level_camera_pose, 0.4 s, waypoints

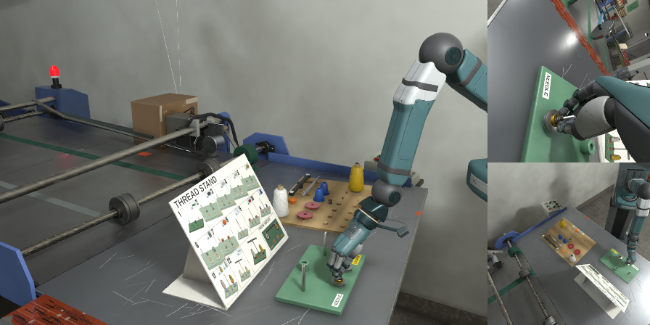R 236 700 1178, -15 97 21, -82 0 -57, 1, tips 15 41 124, 24 64 126, 6 50 125. Base. Camera 757, -1 32 95, 100 2 0
R559675544485597521418500443001t500500500i500500500m500500500 B500500500

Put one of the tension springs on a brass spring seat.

R559675544485597521418500443007t500496500i500504500m500505500
